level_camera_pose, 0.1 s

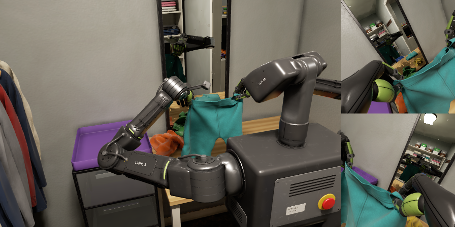R 255 389 1023, -53 81 27, -40 -51 76, 0, tips 19 48 121, 16 59 126, 3 51 124, -13 50 122, -28 51 109. L 53 386 978, 19 89 42, -4 43 -90, 0, tips 18 -52 120, 29 -57 126, 3 -50 123, -12 -48 122, -28 -50 109. Base. Camera 1580, -2 40 92, 100 6 0
R564597506447581527460449576000t500500500i500500500m500500500r500500500l500500500 L513596494519589542496543410000t500500500i500500500m500500500r500500500l500500500 B500500500

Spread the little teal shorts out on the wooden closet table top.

R563598507448581527460449576000t501524486i504477491m502494496 L513597496519589541496543410000t502480488i490521490m501505497 B492500499
